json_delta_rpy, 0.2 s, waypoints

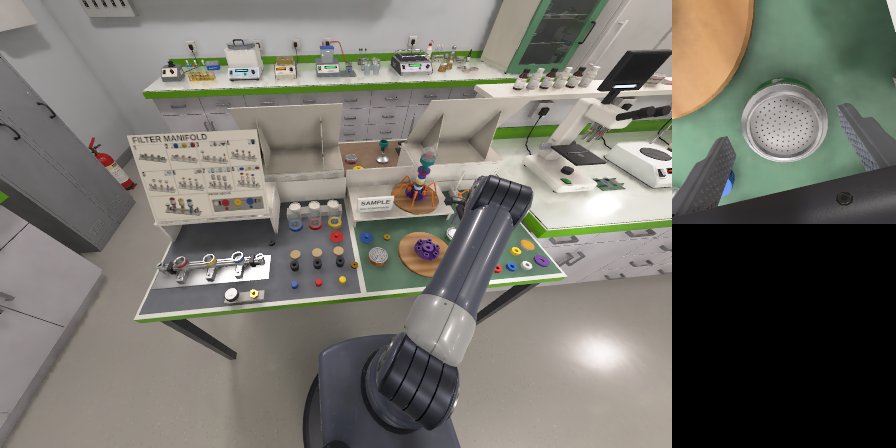R 538 -408 45, 0 0 -100, 98 -19 0, 86. Base. Head -6 49. Camera 19 144 751, 65 -7 -75, -11 -99 0

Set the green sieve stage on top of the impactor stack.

{"arm": {"position": {"x": -0.1, "y": 0.6, "z": -18.9}, "rotation": {"roll": -0.1, "pitch": -0.1, "yaw": 0.0}}, "base": {"forward": 0.0, "left": -0.1, "turn_left": 0.0}}
